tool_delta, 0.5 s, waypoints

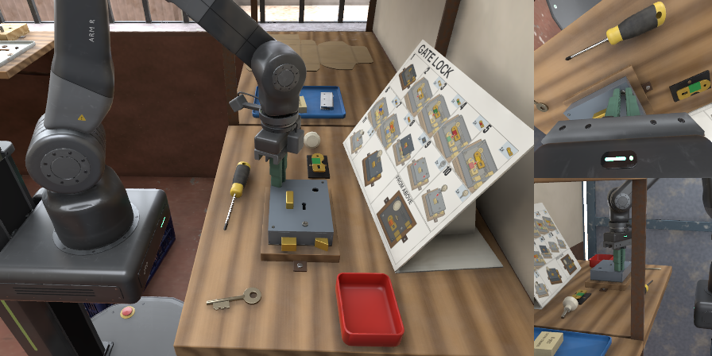R 17 466 622, 0 100 0, 43 0 90, 9. Camera 537, -1 60 80, 100 1 0

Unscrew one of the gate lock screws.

R501500500500500365491
